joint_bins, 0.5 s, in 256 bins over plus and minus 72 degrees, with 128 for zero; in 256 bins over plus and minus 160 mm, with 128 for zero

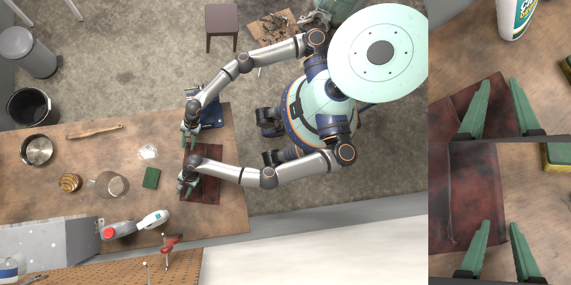R joints 81 -1 -78 39 -89 60 -31, 628 76 33, 24 51 -82, 91 -41 1, 31. L joints 97 13 -120 44 -100 72 89, 677 288 41, 34 46 -82, 81 -59 0, 31. Torso joints 317. Camera 553 328 1353, -3 -19 -98, -99 14 1

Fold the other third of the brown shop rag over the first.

124 125 128 121 128 125 123 3 121 125 127 121 127 124 128 0 128
